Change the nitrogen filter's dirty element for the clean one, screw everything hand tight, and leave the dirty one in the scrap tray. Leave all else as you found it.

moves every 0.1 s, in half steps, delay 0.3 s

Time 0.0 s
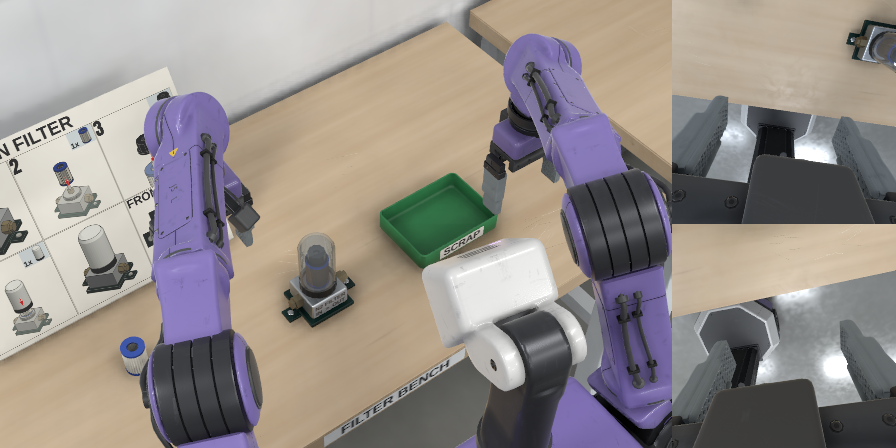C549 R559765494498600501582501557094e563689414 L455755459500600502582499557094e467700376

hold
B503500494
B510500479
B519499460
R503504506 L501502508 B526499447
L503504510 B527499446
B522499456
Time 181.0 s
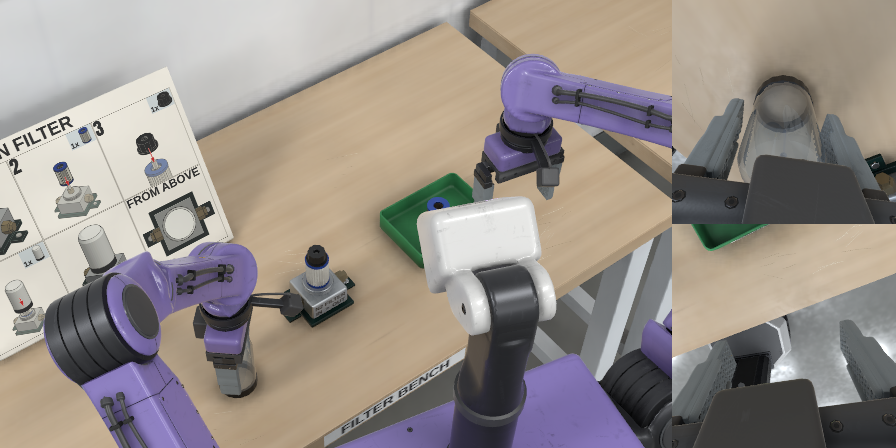C549 R558778500499600501591501541094e621709448 L459818459498600501509499600068e439708398

L500500500500500500490
L500500500500500500490
L500500500500500500490
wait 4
L500482500500496500500
L500464500500490500500e498486480
L500448500500486500500
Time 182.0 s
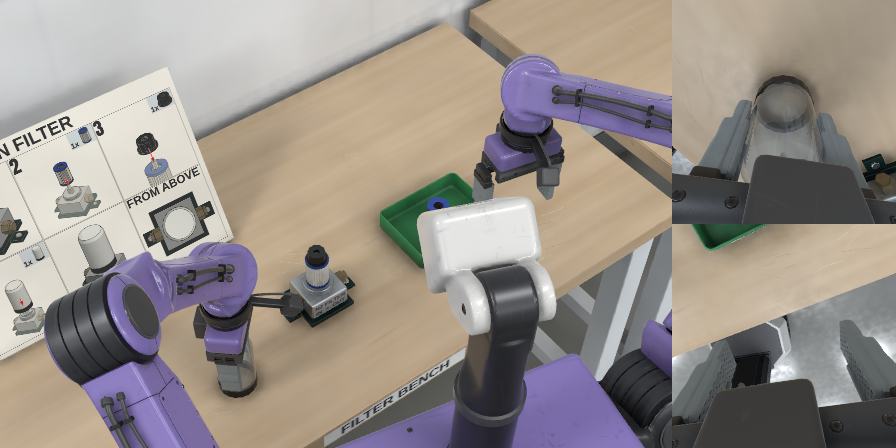C549 R558778500499600501591501541094e621709448 L459818459498600501509499600056e439708398

L502442500500484500500
L502434504500484500500
L505426508500482500500
L507420511500480500500e513476475
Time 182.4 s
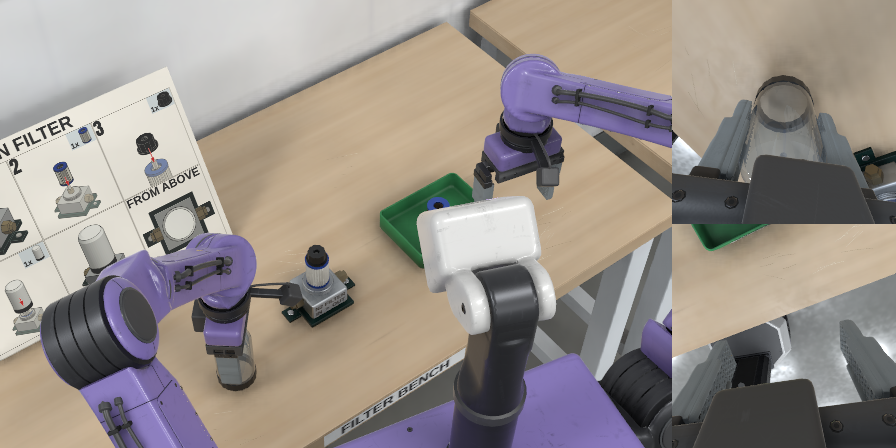C549 R558778500499600501591501541094e621709448 L459811459498600501503499600056e440705395

L509420511500480500500
L511420511500480500500
L514422515500480500500
L525432532498476500500
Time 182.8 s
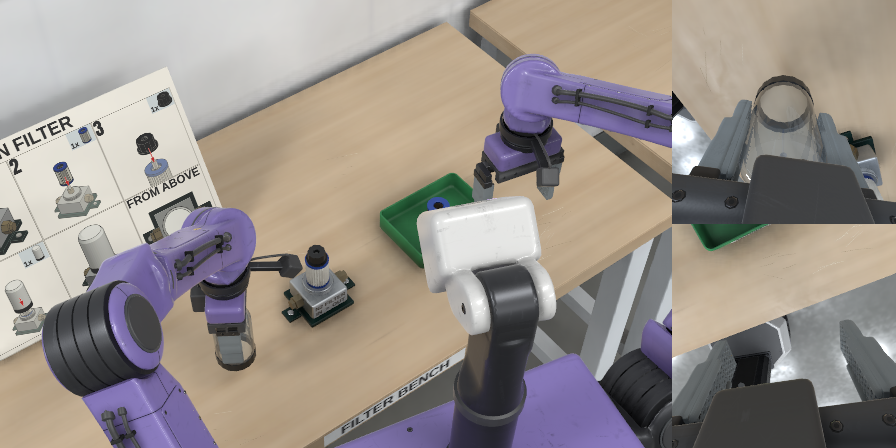C549 R558778500499600501591501541094e621709448 L460799461498600501492499600056e442701390

L539446548498474500500
L551456563500472500500e549504543
L555464569500470500500
L557474571502472500500
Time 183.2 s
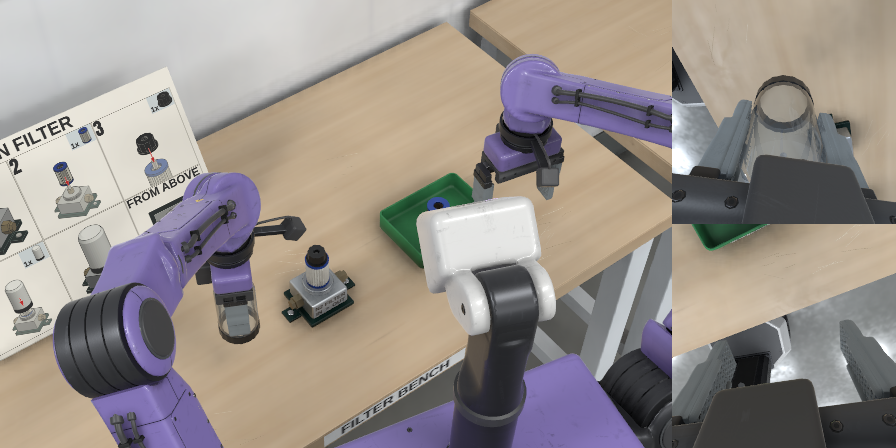C549 R558778500499600501591501541094e621709448 L463787465498600500479499598056e448698390

L558484573502472500500
L560494574502474500500
L560498576502474500500
L560500576500474500500
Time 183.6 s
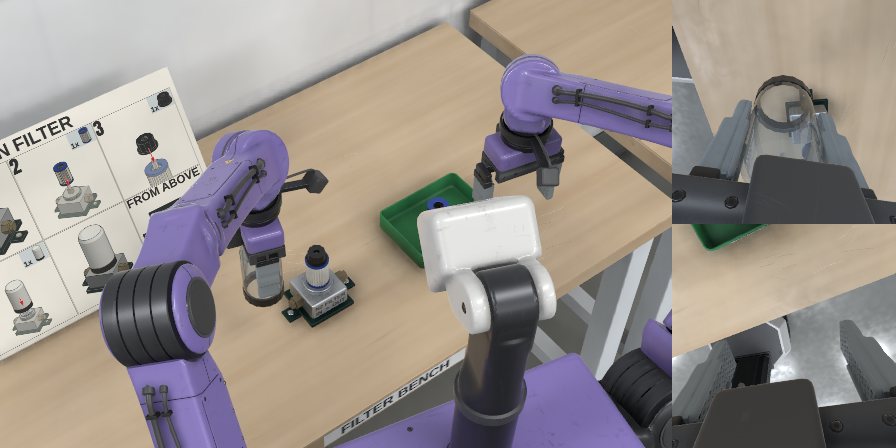C549 R558778500499600501591501541094e621709448 L472782477498600500463499593056e457700398

L556502573502476498500e544550562
L546504560502480498500
L533508543502486500500
L523508530502492500500
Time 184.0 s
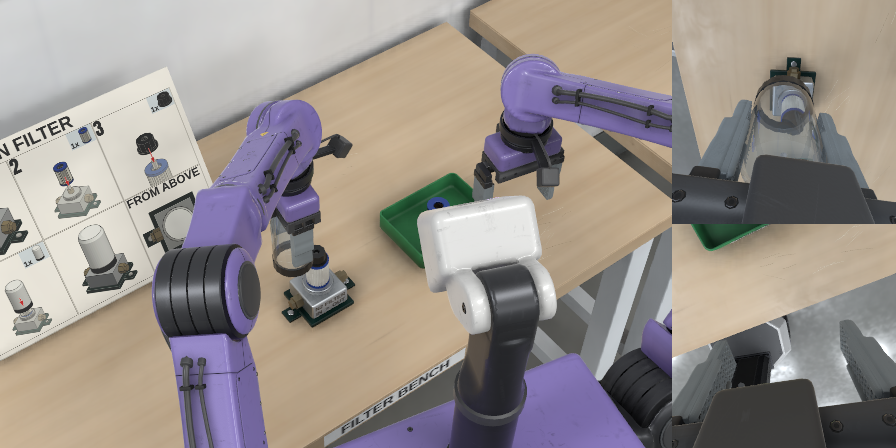C549 R558778500499600501591501541094e621709448 L482782489498600499450500586056e466707409

L516510520500494500500
L512516515
L505520508
L500518502
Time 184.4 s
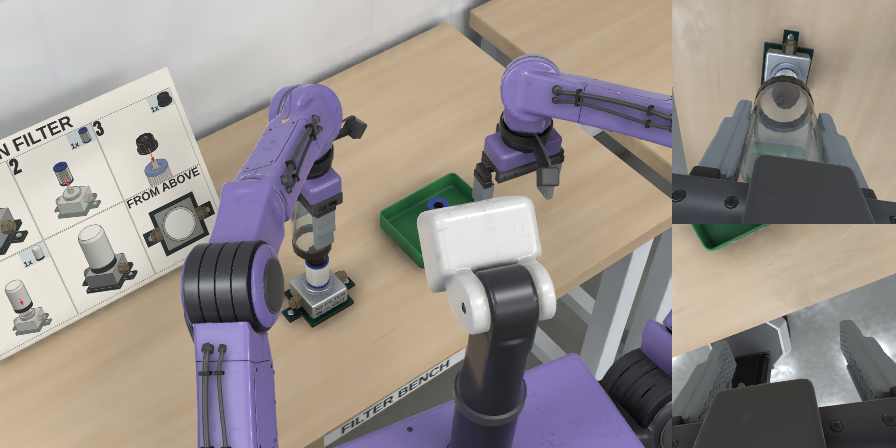C549 R558778500499600501591501541094e621709448 L487783496498600499444499583056e470713414

hold
L500502498502500500500
hold
hold
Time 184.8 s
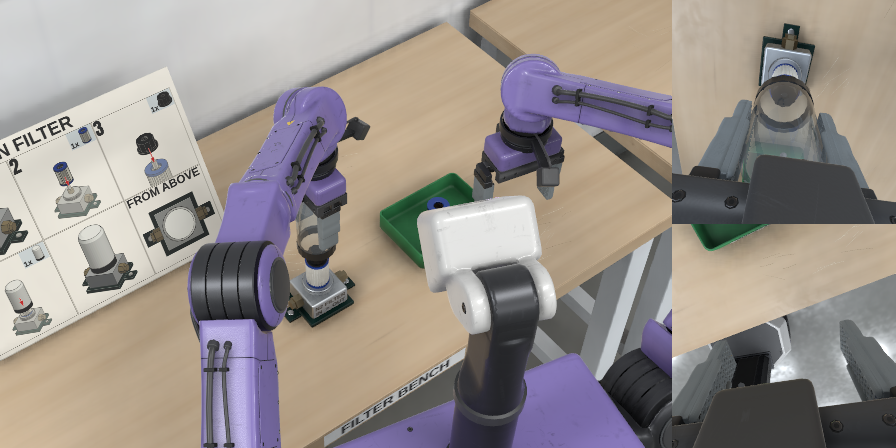C549 R558778500499600501591501541094e621709448 L488786497498600499443500582056e471714416

L500500500
L498508500
L498522500
L500534500
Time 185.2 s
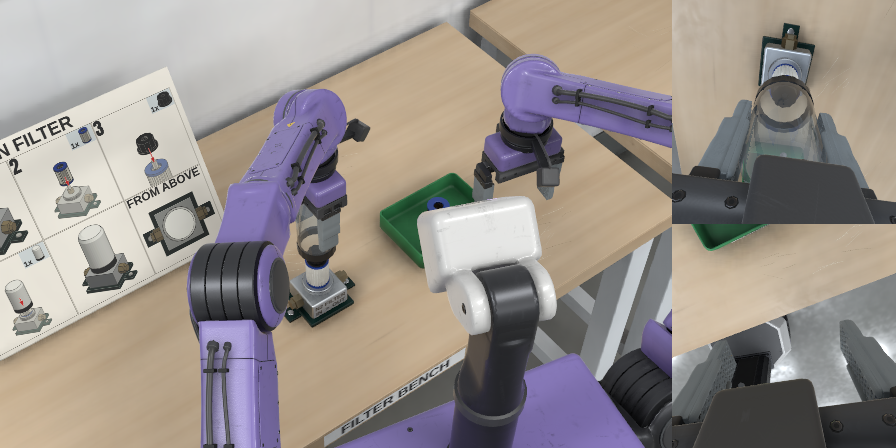C549 R558778500499600501591501541094e621709448 L488786497498600500443499582056e471714415

L500542500
L500544500
L500544498
L500544498
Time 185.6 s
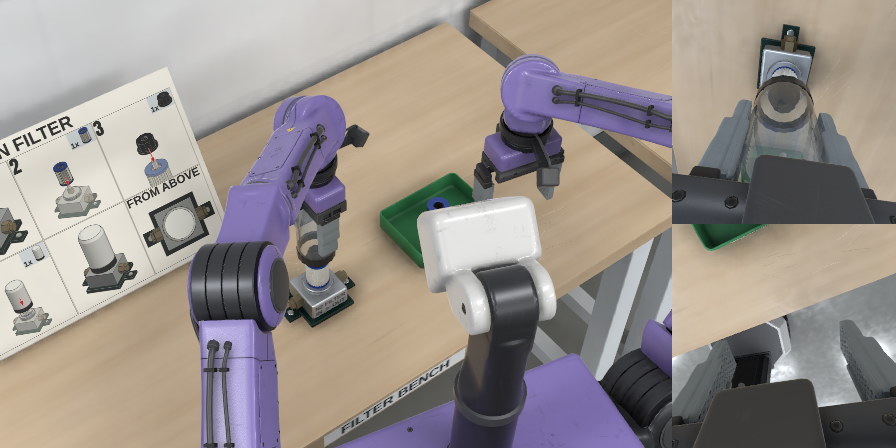C549 R558778500499600501591501541094e621709448 L488790497498600500443499582056e471715416

L498544500
L498540500e495516511
L500532500
L500524498
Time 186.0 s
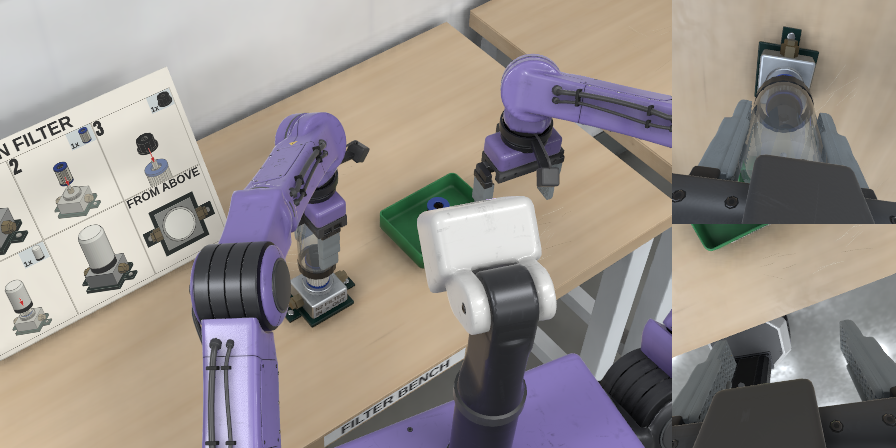C549 R558778500499600501591501541094e621709448 L488798497498600500443499582056e471717418

L500520500
L500516500
L500510500
hold
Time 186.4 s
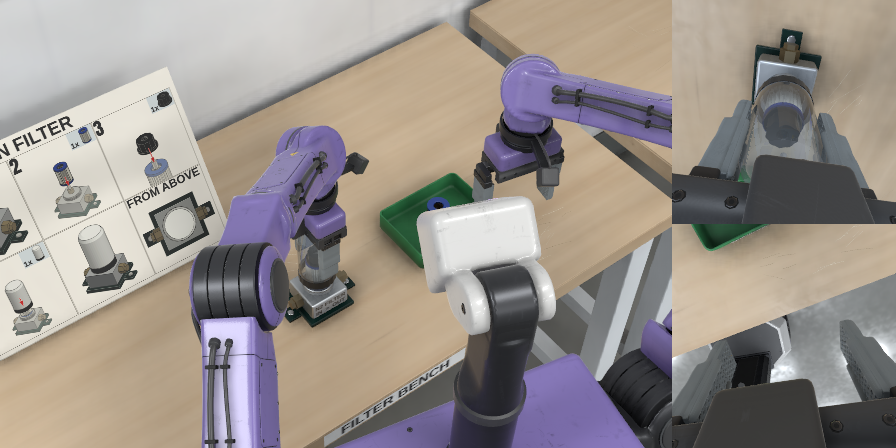C549 R558778500499600501591501541094e621710447 L487803497498600500443499582056e470719419

hold
hold
L500500498
L500504500
L500506500
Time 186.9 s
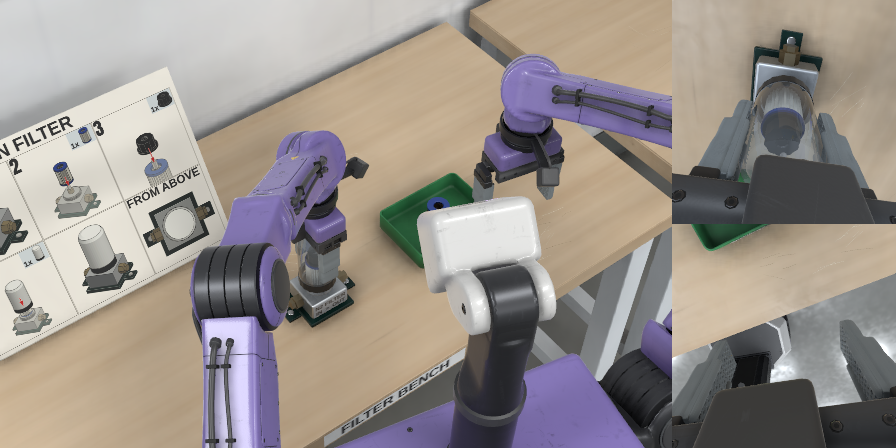C549 R558778500499600501591501541094e621710448 L487804497498600500443499582056e470720419

L500508500
L500506498
L500506498
L500506498
L500506500
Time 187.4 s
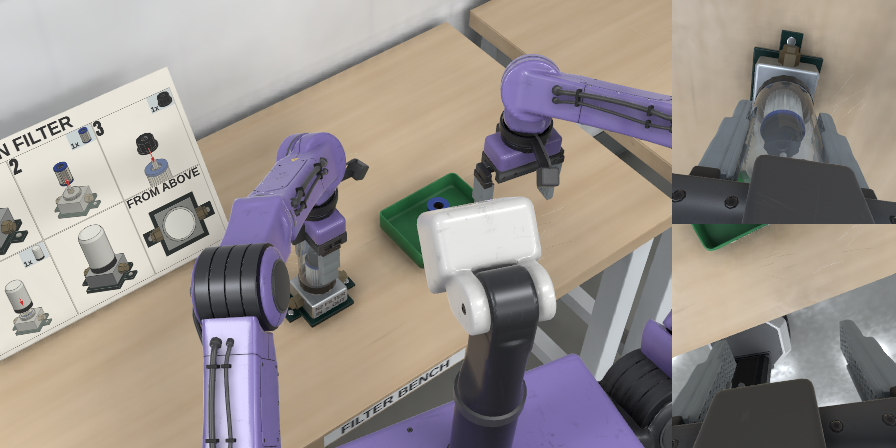C549 R558778500499600501591501541094e621710448 L487806497498600500443499582056e470720419

hold
hold
hold
hold
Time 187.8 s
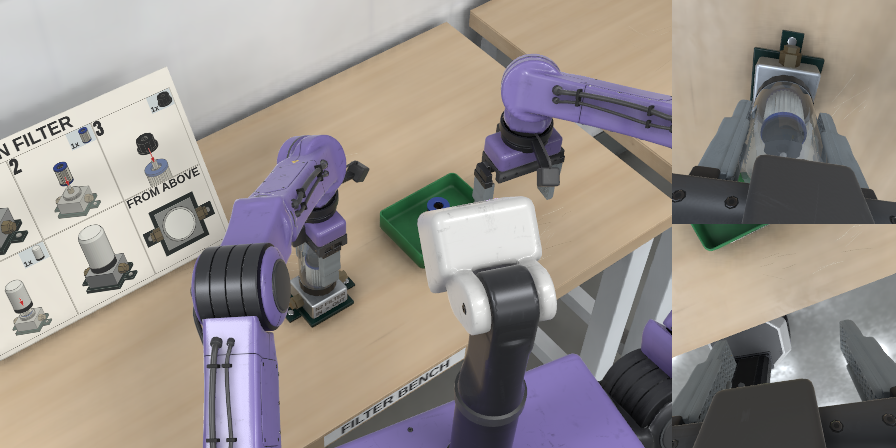C549 R559778500499600501591501541094e621709447 L488806497498600500443499582056e470720420

L498504500500520500500
L498504500500538500500
L498504500500554500500
L498504500500560500500
L498504500500562500500e478508504
L498504500500562500500
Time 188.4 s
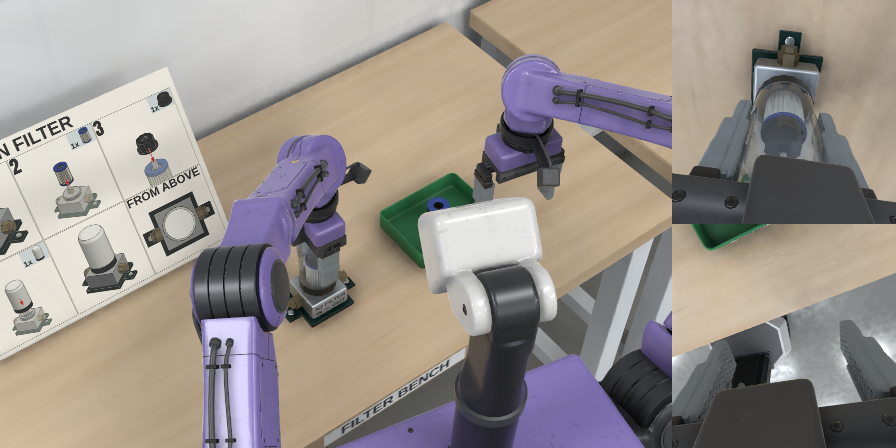C549 R559778500499600501591501541094e621710448 L488806497498600500453499589056e469721420

L498504500500562502500
L498502500500566502500
L498502500500586500500e472514505
L498504500500608500500
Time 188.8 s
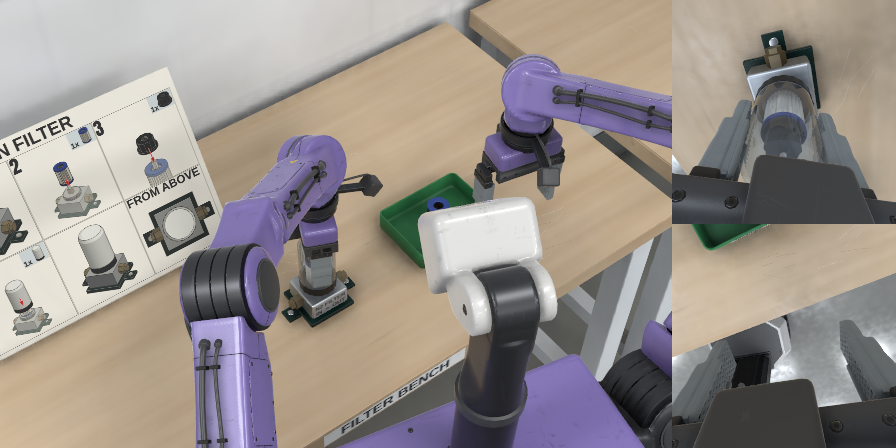C549 R559778500499600501591501541094e621709448 L488806496499600501486499599056e466722420

L498504500500626502500
L498504500500634500500e460524506
L498504500500636500500
L500504500500638500500
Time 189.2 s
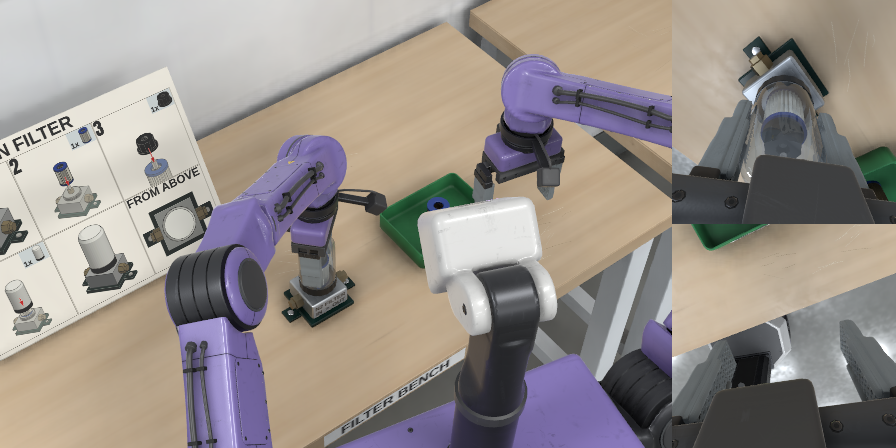C549 R559778500499600501591501541094e621709448 L488806496499600501536499593056e462724421

L500504500500638500500e464532506
L500504500500638500500
L500504500500636500500
L500504500500636500500e470534505
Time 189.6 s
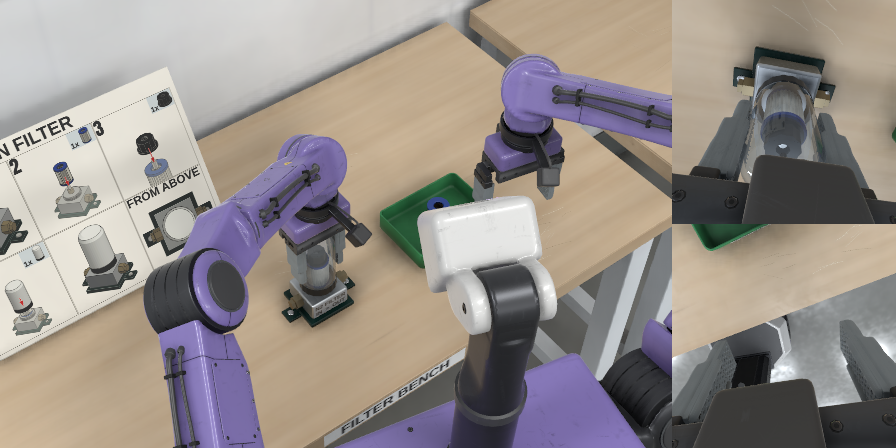C549 R558778500499600501591501541094e621709448 L488806495500600502591499542056e456728422

L500504500500638500500
L500504500500638500500
L500504500500638500500e474538505
Re502506502 L500504500500636500500
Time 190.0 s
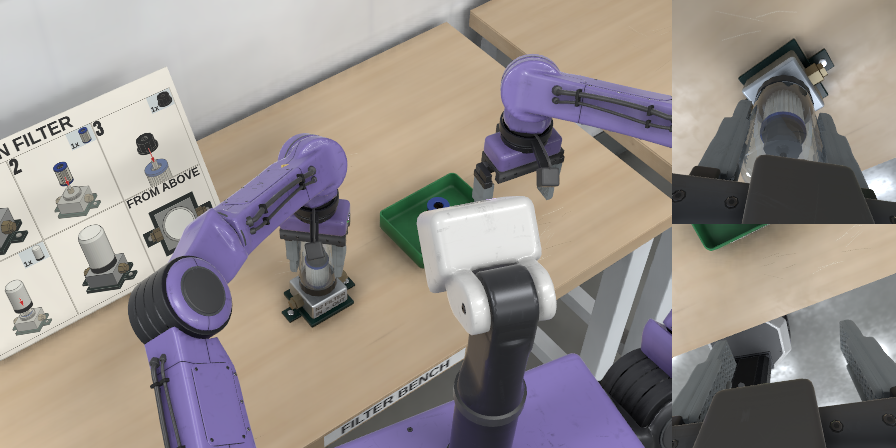C549 R558778500499600501591501541094e621709448 L487806495501600501594499466056e451733423

L500504500500636500500
L500504500500636500500
L500504500500638500500
L500502500500638500500e486538503
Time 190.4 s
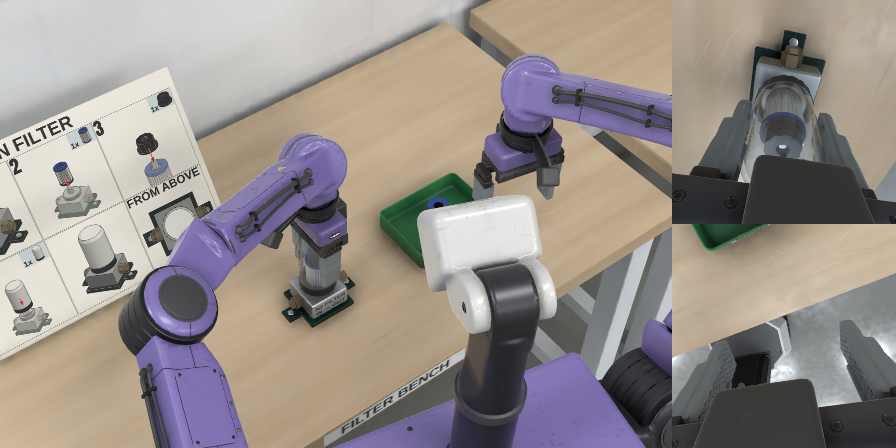C549 R558778500499600501591501541094e621710448 L487806496502600500543499410056e447739423

L500502500500638500500
L500502500500638500500
L500502500500638500500e490538503
L500502500500636500500
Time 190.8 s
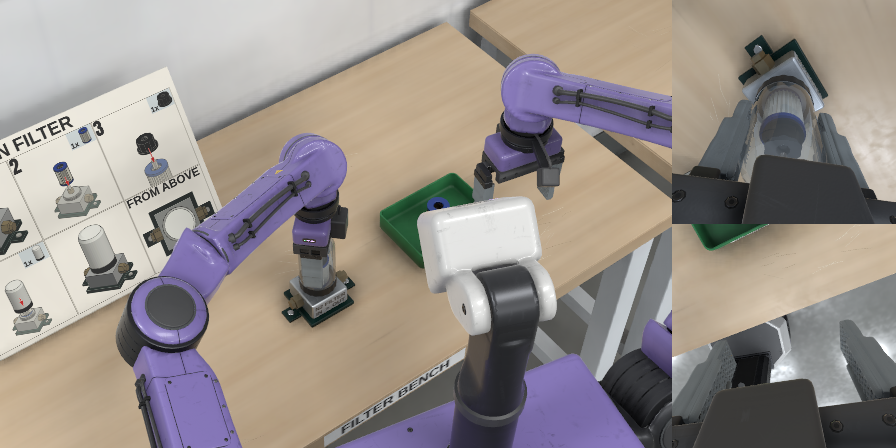C549 R558778500499600501591501541094e621710448 L486807496501600499467499405056e445745424

L500502500500636500500
L500502500500636500500e496538504
L500502500500636500500
L500502500500628500500
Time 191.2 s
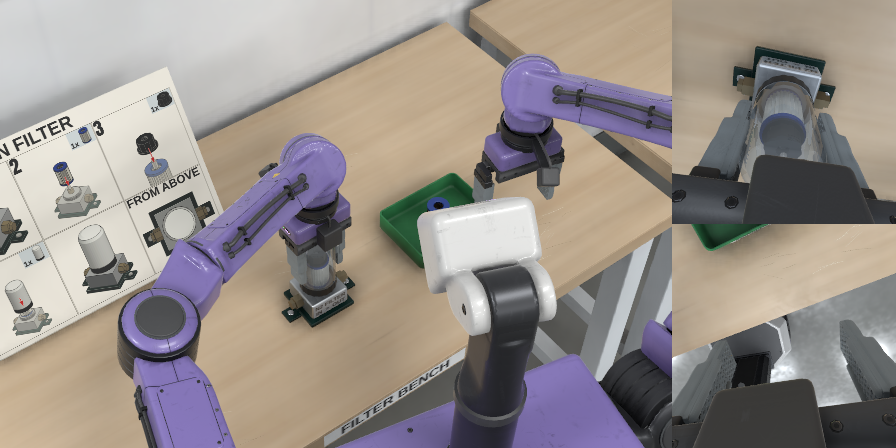C549 R558778500499600501591501541094e621710448 L487807497500600498410499456056e443750424

L500502500500592500500e502526504
L500502500500550500500
hold
hold
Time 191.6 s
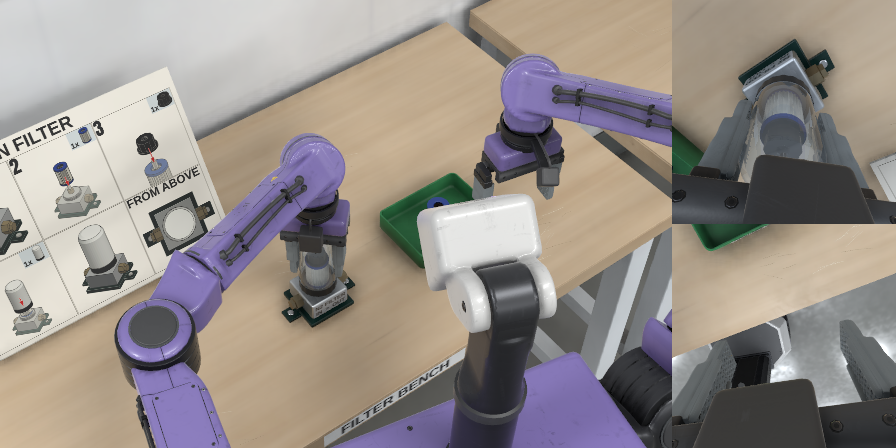C549 R558778500499600501591501541094e621709448 L487807497499600499405499530056e443755425

hold
L500502500500500500514
L500500500
hold
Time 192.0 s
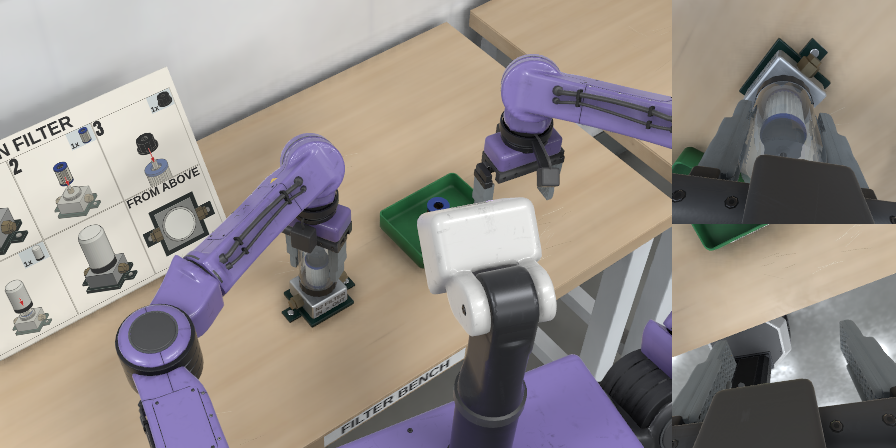C549 R558778500499600501591501541094e621710448 L487807497499600499410499543056e443757425

hold
hold
L500500500500494500500
L500500500500458500500
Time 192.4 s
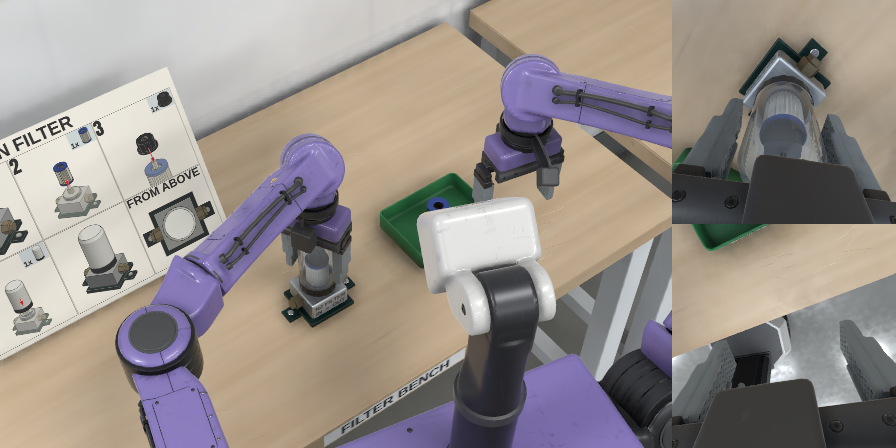C549 R558778500499600501591501541094e621710448 L487807497499600499410499543070e443757425

L500500500500416500500
L500500500500384500500e502472500
L498498500500370500500
L500498498500368500500e502472498
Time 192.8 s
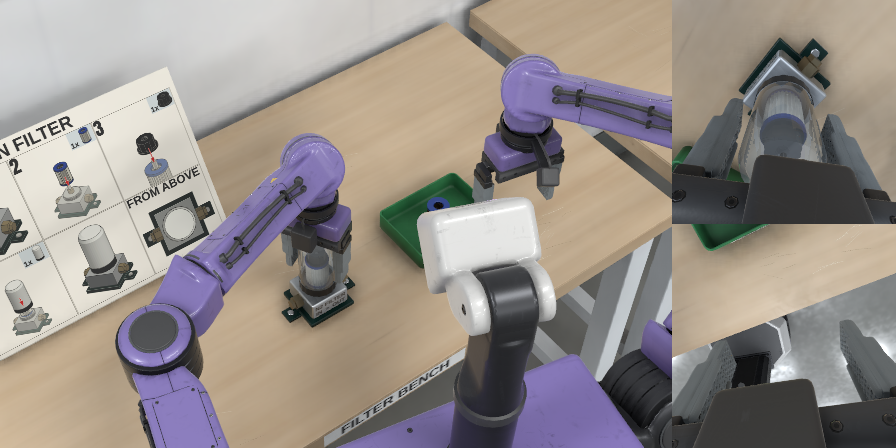C549 R558778500499600501591501541094e621710448 L487807497499600499405499532070e443755425

L498498500500366500500
L500500498500366500500
L500500500500366500500e508468497
L500500500500366500500
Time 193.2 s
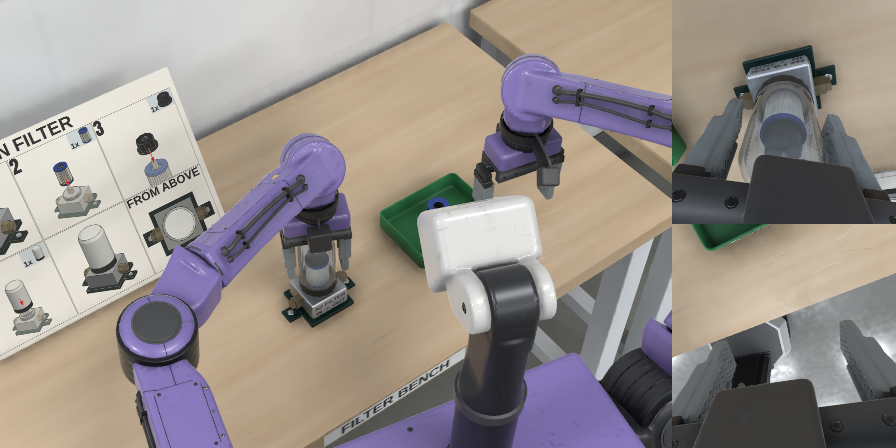C549 R558778500499600501591501541094e621710448 L487807497500600498408499461070e444750424

L500500500500366498500
L498500500500366500500e512468497
L498500500500366500500
L500500500500368500500
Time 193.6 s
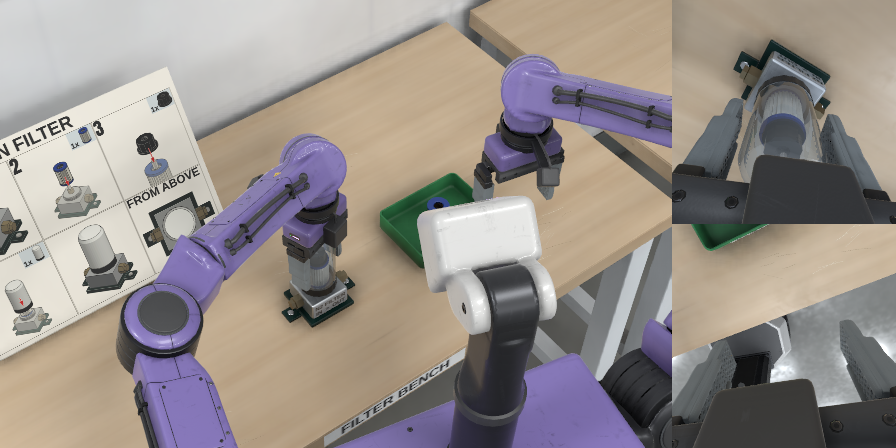C549 R558778500499600501591501541094e621710448 L486807496501600499461499408070e445744424

L500498500500368500500e516468496
L500498500500368500500
L500500498500366500500
L500500500500366500500e522468496
